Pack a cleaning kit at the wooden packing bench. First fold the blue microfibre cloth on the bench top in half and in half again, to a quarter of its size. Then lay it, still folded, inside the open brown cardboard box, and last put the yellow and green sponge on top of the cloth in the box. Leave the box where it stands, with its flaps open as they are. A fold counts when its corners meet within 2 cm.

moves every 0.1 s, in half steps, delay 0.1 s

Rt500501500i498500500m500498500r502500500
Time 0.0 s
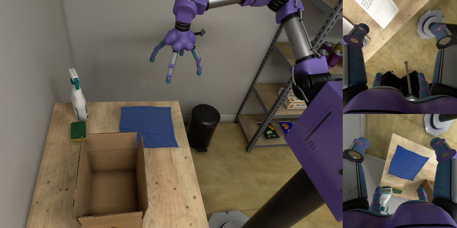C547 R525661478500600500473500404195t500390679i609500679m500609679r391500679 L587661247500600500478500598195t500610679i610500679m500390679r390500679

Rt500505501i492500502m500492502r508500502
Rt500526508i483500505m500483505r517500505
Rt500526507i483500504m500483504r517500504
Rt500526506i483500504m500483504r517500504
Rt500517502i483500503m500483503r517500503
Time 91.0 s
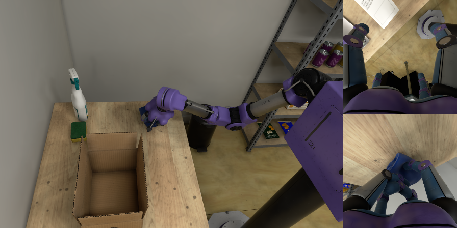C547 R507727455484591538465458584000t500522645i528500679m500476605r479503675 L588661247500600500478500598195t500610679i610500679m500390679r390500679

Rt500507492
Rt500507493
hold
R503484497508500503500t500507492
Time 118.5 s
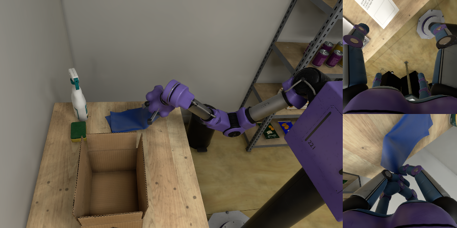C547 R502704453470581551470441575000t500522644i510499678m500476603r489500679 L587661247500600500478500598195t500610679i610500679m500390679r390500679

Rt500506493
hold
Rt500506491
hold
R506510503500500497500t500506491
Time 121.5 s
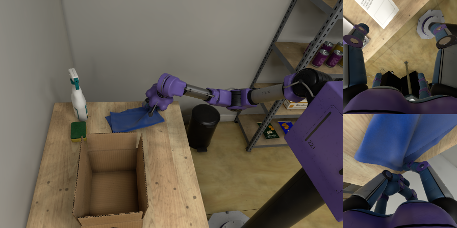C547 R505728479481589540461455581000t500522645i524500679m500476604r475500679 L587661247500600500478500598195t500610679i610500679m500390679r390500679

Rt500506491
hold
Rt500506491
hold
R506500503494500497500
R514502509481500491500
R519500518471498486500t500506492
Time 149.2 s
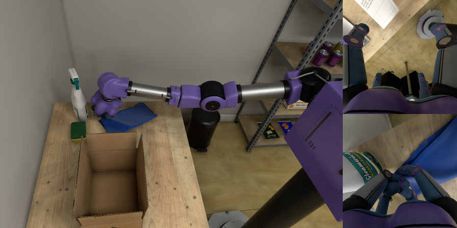C547 R447723452479594528553535423000t500523645i510500678m500476602r489500679 L588661247500600500478500598195t500610679i610500679m500390679r390500679

R501502501
R505504509497498497500t500506491
R509510513496498496500t500505491
R511514515496498496500
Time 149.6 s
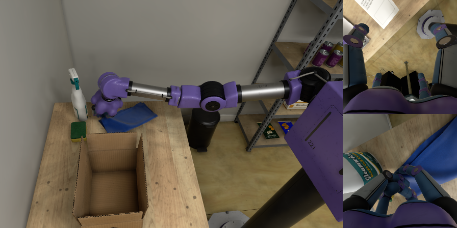C547 R448723453480594527554534423000t500523644i510500678m500476603r489500679 L587661247500600500478500598195t500610679i610500679m500390679r390500679

R510518510496498496500t500506492
R505518509497496497500
R503516506
Rt500506493
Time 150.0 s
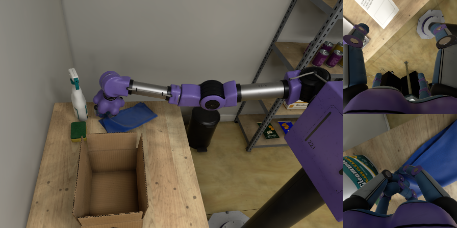C547 R449727455481595524556530423000t500523644i510500678m500476602r489500679 L587661247500600500478500598195t500610679i610500679m500390679r390500679

R500502500t500505494
Rt500506493
Rt500506491
Ri507500501r493500501
hold
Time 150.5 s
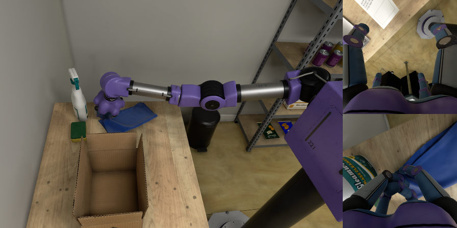C547 R449728455481595524556530423000t500523644i510500678m500476603r489500679 L587661247500600500478500598195t500610679i610500679m500390679r390500679

Ri507500501r493500501
Ri507500500r493500500
Rt500505493i507500501r493500501
Ri507500500r493500500
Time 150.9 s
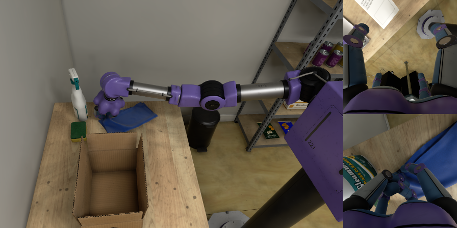C547 R449728455481595524556530423000t500523644i518500678m500476602r481500679 L587661247500600500478500598195t500610679i610500679m500390679r390500679

Rt500506494i507500500r493500500
Ri507500500r493500500
Rt500506491i507500501r494500500
Rt500505492
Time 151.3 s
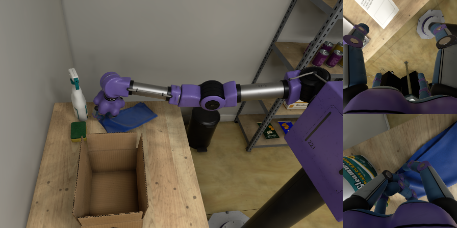C547 R449728455481595524556530423000t500522645i526500679m500476603r473500679 L587661247500600500478500598195t500610679i610500679m500390679r390500679

Rt500505492i503500500
Rt500505491
hold
R500490500499498501500
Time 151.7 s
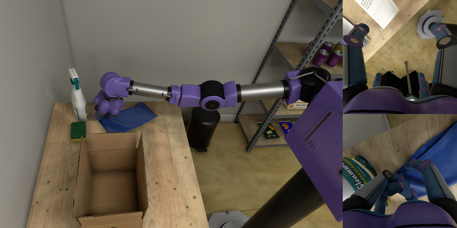C547 R449728455481595524556530423000t500523643i530500679m500476602r470500679 L587661247500600500478500598195t500610679i610500679m500390679r390500679

R500468500
R507448504497498500500t500506493
R521434511496498498500t500506494
R540434520494498497500
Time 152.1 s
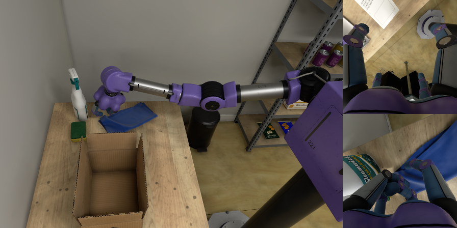C547 R451718456480596522557529423000t500523644i530500679m500476602r470500679 L587661247500600500478500598195t500610679i610500679m500390679r390500679

R558444527493500493500t500506494
R574460532492502491500t500506494
R579478535490502490500t500506494
R582492535490500490500t500506493
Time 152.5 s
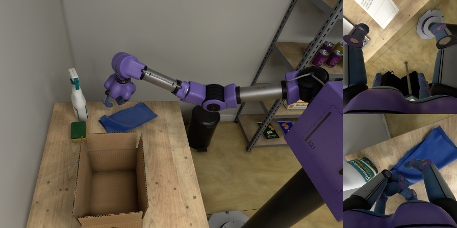C547 R466708462483597517558524422000t500522647i530500679m500476602r470500679 L587661247500600500478500598195t500610679i610500679m500390679r390500679

R579502535489500488500
R579514535489500488500t500506491
R581524534488500487500
R577540532489500485500t500506491
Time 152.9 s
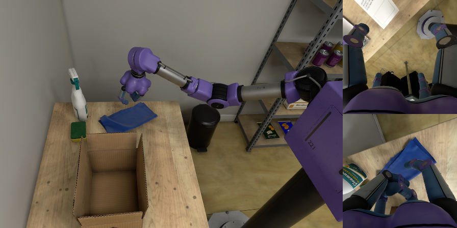C547 R483711468489599510559515421000t500523646i530500679m500476602r470500679 L587661247500600500478500598195t500610679i610500679m500390679r390500679

R566558529488502484500
R547560521489502485500t500506493
R524534511
R507510504497500497500t500506493
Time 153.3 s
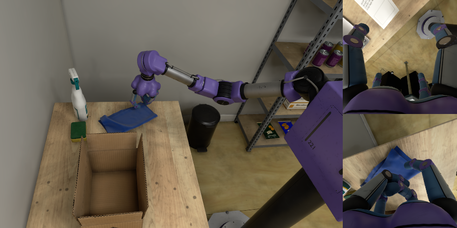C547 R493720472497600504560505420000t500522647i530500679m500476602r470500679 L587661247500600500478500598195t500610679i610500679m500390679r390500679

R500500500
Rt500506492
R500512500499500499500t500506491
R501536501497500497500
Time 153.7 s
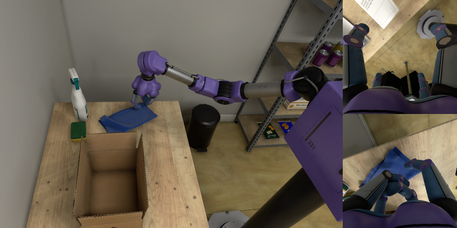C547 R493721472497600504560504420000t500522646i530500679m500476602r470500679 L588661247500600500478500598195t500610679i610500679m500390679r390500679

R501550501496500496500t500506491
R501546501494500497500
R500530503t500506493
hold
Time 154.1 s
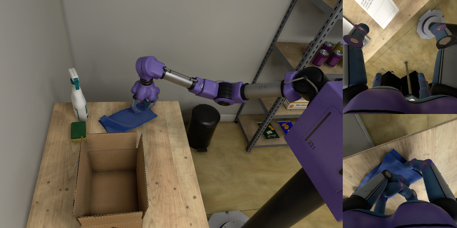C547 R494730473500600500560500420000t500522646i530500679m500476602r470501679 L588661247500600500478500598195t500610679i610500679m500390679r390500679

R501504501t500505494
Rr500499500
hold
Rt500506491
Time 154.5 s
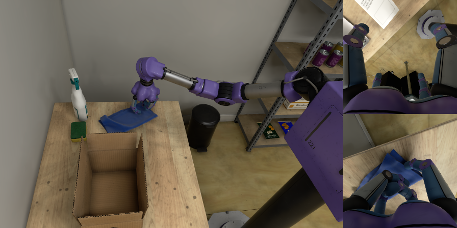C547 R494730473499600500560501420000t500522646i530500679m500476603r470500679 L588661247500600500478500598195t500610679i610500679m500390679r390500679

R500508500t500506491
R501510501
R501508501500500497500
Rt500506493
hold
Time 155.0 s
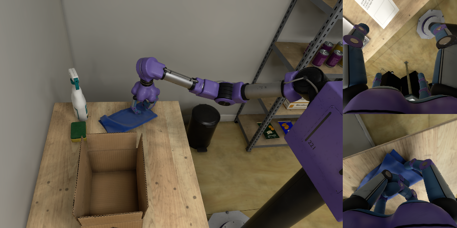C547 R493730472499600500560500420000t500522645i530500679m500476602r471500678 L588661247500600500478500598195t500610679i610500679m500390679r390500679

Rt500506494
Ri493500500r507500500
hold
Rt500506491i493500500r507500500
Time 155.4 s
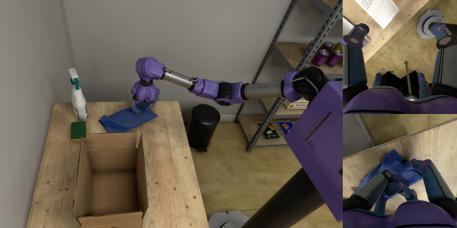C547 R493730472500600500560500420000t500522647i526500679m500476603r475500678 L588661247500600500478500598195t500610679i610500679m500390679r390500679

Ri493500500r507500500
Ri493500500r507500500
Ri493500500r507500500
Ri493500500r507500500
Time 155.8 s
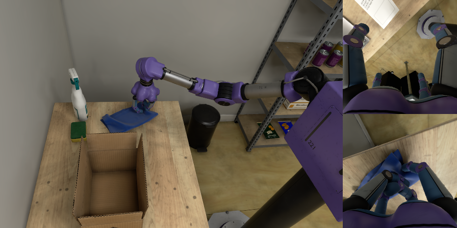C547 R494731473500600500560500420000t500522646i518500679m500476602r484500677 L588661247500600500478500598195t500610679i610500679m500390679r390500679

Rt500506493i493500499r507500499
Ri492500498r507500499
Rt500505491i490500496r508500498
Rt500505492
Rt500505492
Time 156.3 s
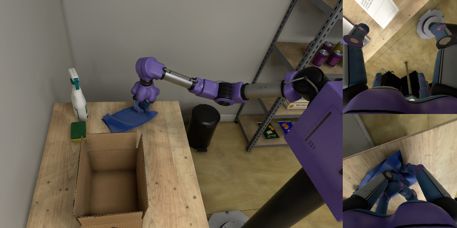C547 R493730473500600500560500420000t500523644i515500680m500476602r489501678 L588661247500600500478500598195t500610679i610500679m500390679r390500679

Rt500506491
R506502503500502500500t500506492
R513488505500504500500
R528478509500506500500t500505494
R545478516500506500500t500505494
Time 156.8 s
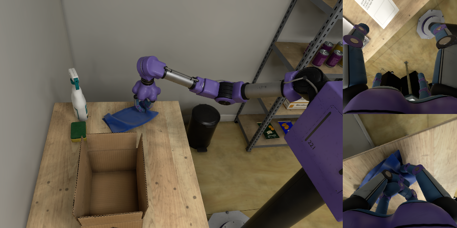C547 R496728473499600500558500418000t500522645i514499680m500476602r488501679 L587661247500600500478500598195t500610679i610500679m500390679r390500679

R556486522501508499500
R557492523500510497500t500506491
R554494520499510499500
R552498517499508499500
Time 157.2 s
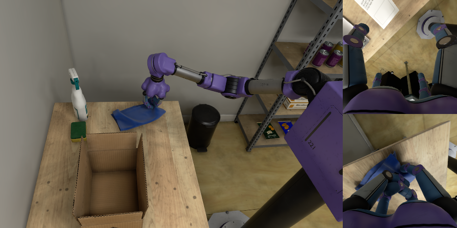C547 R508726478499600501552501415000t500523644i514499680m500476602r488501679 L587661247500600500478500598195t500610679i610500679m500390679r390500679

R541498514499506499500
R521498508497504497500
Rt500505493
Rr506499497
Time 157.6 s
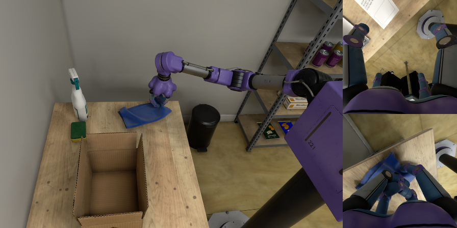C547 R513725480500600500550500413000t500523644i514499680m500476602r489501679 L587661247500600500478500598195t500610679i610500679m500390679r390500679

Rt500506494
R496492498500500500500
R483468491500500503500t500506491
R471448483t500505492
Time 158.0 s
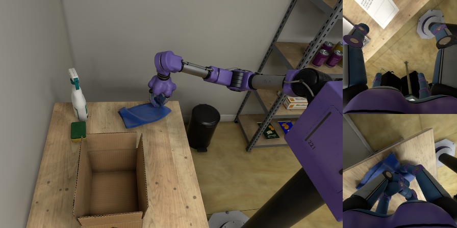C547 R512723479499600500550500413000t500523645i514499680m500476602r489501679 L587661247500600500478500598195t500610679i610500679m500390679r390500679

R460444477498500504500t500505492
R451454474498502504500t500505492
R443466471498502504500
R446478471t500506493
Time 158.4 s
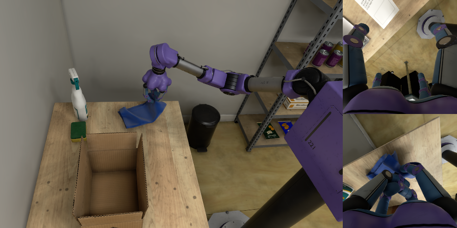C547 R502713474497600498549500413000t500523644i514499680m500476602r488501679 L588661247500600500478500598195t500610679i610500679m500390679r390500679

R469490482
R492496494501500501500t500506495
R500500500t500506493
Rt500505492
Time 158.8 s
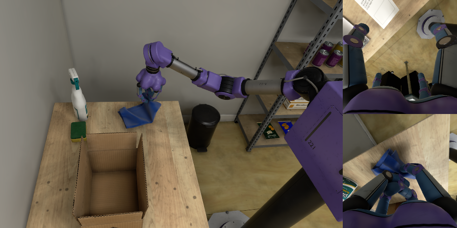C547 R498711471496600498549501413000t500523646i514499680m500476603r488501679 L588661247500600500478500598195t500610679i610500679m500390679r390500679

Rt500505492
Rt500505492
Rt500506492
hold
Rt500505493
R483502494500502500500t500505493
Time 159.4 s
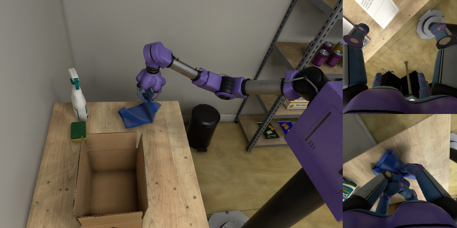C547 R498711471496600498549501413000t500523645i514499680m500476602r488501679 L587661247500600500478500598195t500610679i610500679m500390679r390500679

R457508480t500505494
R439520467501502499500t500506493
R438534465501504499500t500506491
R454532474501504499500
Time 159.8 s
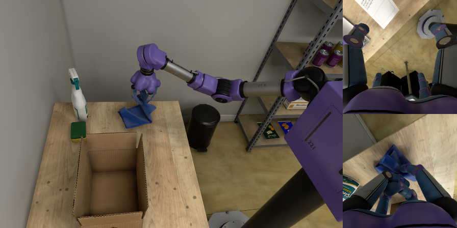C547 R488714467497600498548500412000t500522645i514499680m500476603r488501679 L588661247500600500478500598195t500610679i610500679m500390679r390500679

R479518487
hold
hold
Rt500505493
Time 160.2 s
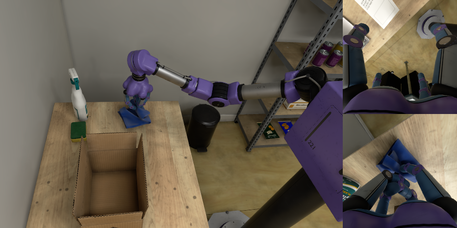C547 R484718464498600499546500411000t500523644i514499680m500476602r488501679 L588661247500600500478500598195t500610679i610500679m500390679r390500679

Rt500505494
hold
R499500501
R493514498501500499500t500506491
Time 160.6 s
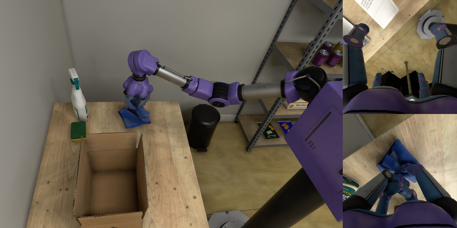C547 R484718464497600499546500411000t500522644i514499680m500476602r488501679 L587661247500600500478500598195t500610679i610500679m500390679r390500679

R490530495502500496500
R492538494502500496500
R494534497
R497520497501500499500
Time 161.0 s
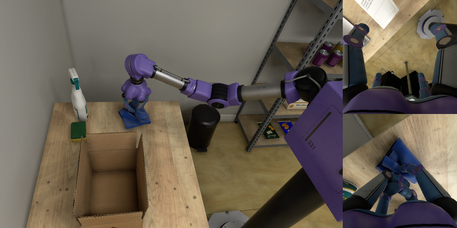C547 R483724464500600500546500411000t500523643i514499680m500476602r488501679 L587661247500600500478500598195t500610679i610500679m500390679r390500679

R499508499t500505493
Rt500505494
R501500501
Ri503501500r495499501
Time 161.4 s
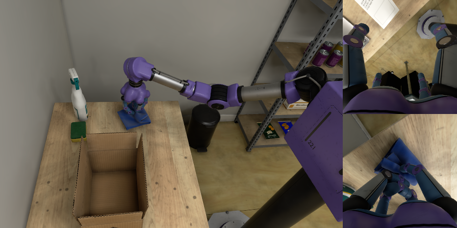C547 R482725463500600500546500411000t500522644i514499680m500476602r488501679 L588661247500600500478500598195t500610679i610500679m500390679r390500679

Rt500506491i507501501r493499501
Rr493499501
Ri507501501r493499501
Ri507500500r493500500
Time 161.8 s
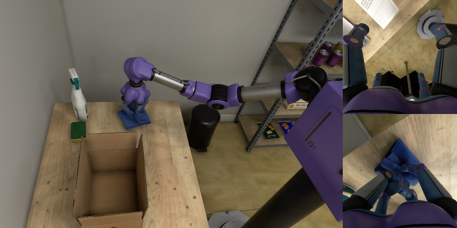C547 R483726464500600500546500411000t500523643i519500680m500476602r482500680 L587661247500600500478500598195t500610679i610500679m500390679r390500679

Ri507500500r493500500
Rt500505493i507500500r493500500
Rt500505494i507500500r493500500
Ri507500499r493500499
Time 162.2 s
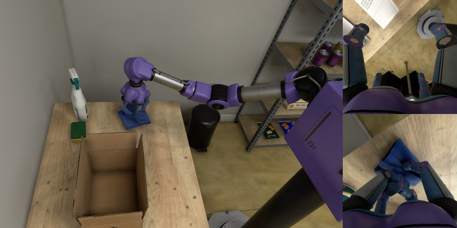C547 R483726464500600500546500411000t500523644i527500680m500475601r474500680 L587661247500600500478500598195t500610679i610500679m500390679r390500679

Rt500506494i507500499r493500499
Rt500506495r494500500
Rr496500500
Rt500506493
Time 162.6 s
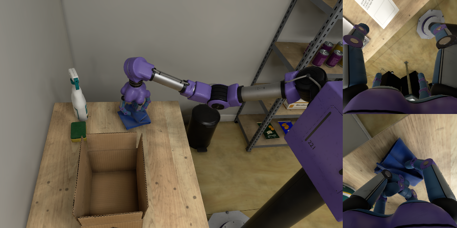C547 R483726464500600500546500411000t500522647i534500679m500476602r467500679 L587661247500600500478500598195t500610679i610500679m500390679r390500679

Rt500506491
R490500495
R475502488
R465502480
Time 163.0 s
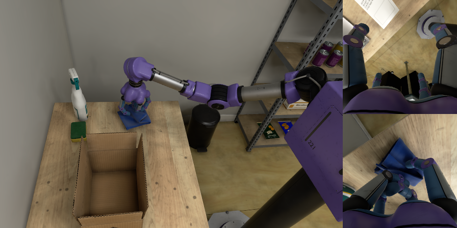C547 R481726463500600500546500411000t500523646i535500679m500476602r466500679 L588661247500600500478500598195t500610679i610500679m500390679r390500679

R463504477
R461504479t500505493
R460504477
R457500477
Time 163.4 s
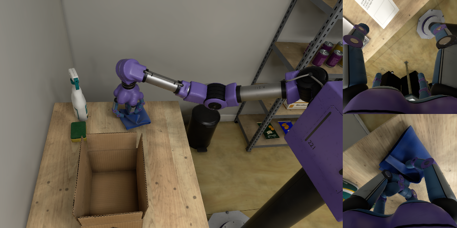C547 R473727459501600500546499411000t500522646i535500679m500475601r466500679 L587661247500600500478500598195t500610679i610500679m500390679r390500679

R456496476t500506493
R460478477t500506492
R468456483t500506491
R479456489t500506491
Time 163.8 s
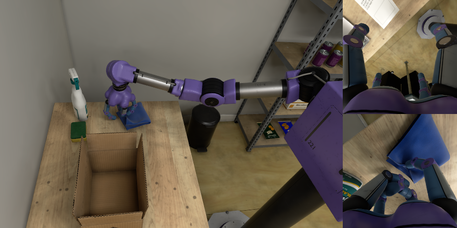C547 R465724454501600500546499411000t500522646i535500679m500476602r466500679 L587661247500600500478500598195t500610679i610500679m500390679r390500679

R492478497500498500500
Rt500505493
Rt500505494
Ri504500500r496500500
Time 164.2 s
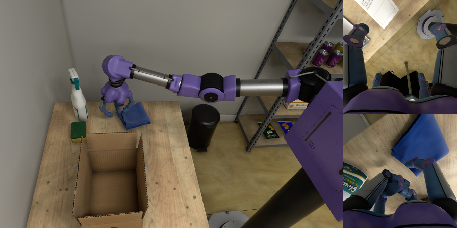C547 R463719453501600500547499412000t500522645i535500679m500475601r466500679 L587661247500600500478500598195t500610679i610500679m500390679r390500679

Rt500506494i507500499r493500499
Ri507500499r492500499
Rt500506491i508500499r491500500
Ri510500501r489500501
